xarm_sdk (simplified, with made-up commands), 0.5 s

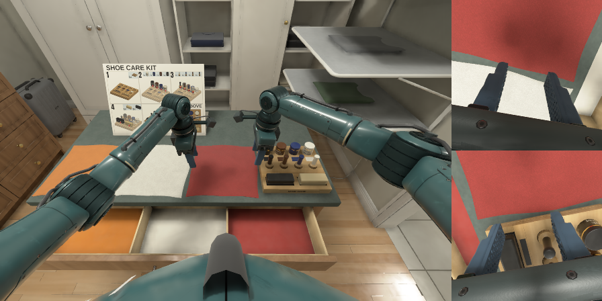R 568 -104 948, -1 11 -99, 100 1 -1, 56. L 568 112 928, -1 -11 -99, -100 0 1, 45. Base. Head 0 45. Camera 111 0 1426, 71 0 -71, 0 -100 0
right.set_servo_cartesian([568.0, -104.4, 948.4, -179.6, -6.1, 90.4])
right.set_gripper_position(431)
left.set_servo_cartesian([568.2, 112.3, 928.0, 179.6, -6.1, -89.8])
left.set_gripper_position(345)
base.move(0.0, 0.0, 0.0)
head.move(0.1, 45.0)

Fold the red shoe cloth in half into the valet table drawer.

right.set_servo_cartesian([596.5, -91.2, 893.1, -180.3, -5.7, 90.3])
right.set_gripper_position(342)
left.set_servo_cartesian([598.8, 110.7, 876.2, 180.1, -6.1, -89.9])
